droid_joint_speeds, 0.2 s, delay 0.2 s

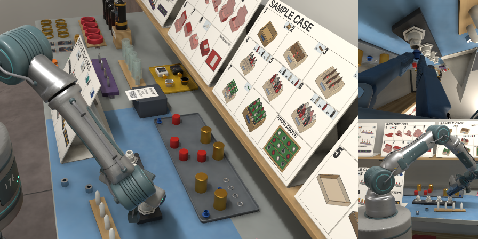R joints 28 54 82 43 75 -114, 605 -118 85, 2 74 -67, -89 32 33, 12. Torso joints 167. Base. Camera 713 -993 881, -2 84 -54, 100 4 2

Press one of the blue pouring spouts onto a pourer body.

[0.01, -0.08, 0.17, 0.10, -0.21, -0.11, 1.00, 0.000, 0.000, 0.000, 0.00]
